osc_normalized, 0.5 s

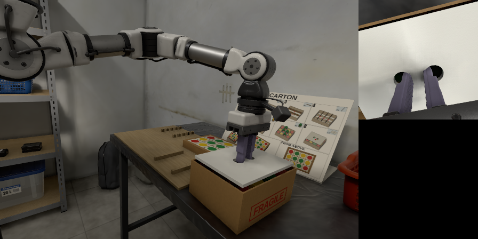R 696 -298 113, 0 0 -100, -100 3 0, 17. Base. Camera 300 -546 302, 58 79 -22, 81 -58 6

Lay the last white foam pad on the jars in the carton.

[0.004, 0.006, -0.028, 0.000, 0.000, 0.000, 1.00, 0.000, 0.000, 0.000]
